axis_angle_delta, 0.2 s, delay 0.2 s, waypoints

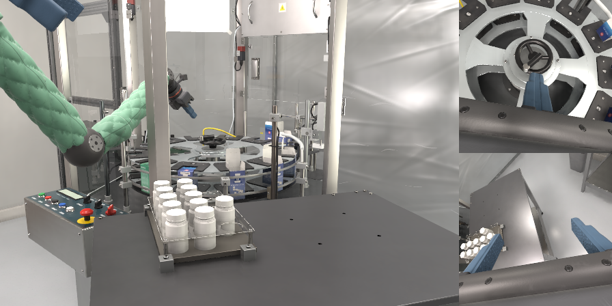R 585 -386 468, 72 23 -66, 17 -97 -15, 110. L 629 923 198, 52 43 -74, 65 -76 0, 0. Camera 737 -814 422, 2 98 -22, 100 -2 0

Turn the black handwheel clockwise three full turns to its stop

right position: 0.1 0.0 0.0
left position: 1.0 0.0 -1.0; rotation: 0.76 -0.58 -0.28 0.6; gripper: 0.0
